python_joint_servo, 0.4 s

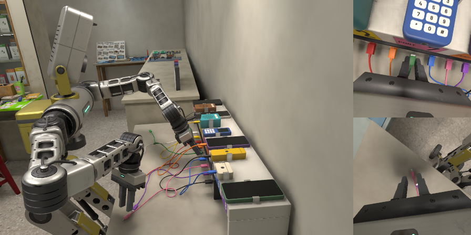R joints 88 76 -97 136 87 -99 -166, 261 -307 52, -18 -18 -97, -72 70 0, 25. L joints 97 8 -107 84 69 -67 80, 545 -20 63, 48 -2 -88, -5 -100 0, 15. Torso joints 336. Base. Camera 393 -988 610, 7 93 -37, 99 -10 -6
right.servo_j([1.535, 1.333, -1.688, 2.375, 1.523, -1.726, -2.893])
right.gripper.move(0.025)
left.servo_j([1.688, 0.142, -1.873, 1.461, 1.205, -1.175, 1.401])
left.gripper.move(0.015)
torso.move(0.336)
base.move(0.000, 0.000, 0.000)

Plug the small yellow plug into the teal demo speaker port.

right.servo_j([1.535, 1.332, -1.688, 2.373, 1.523, -1.726, -2.895])
left.servo_j([1.684, 0.136, -1.872, 1.438, 1.205, -1.168, 1.386])
left.gripper.move(0.000)
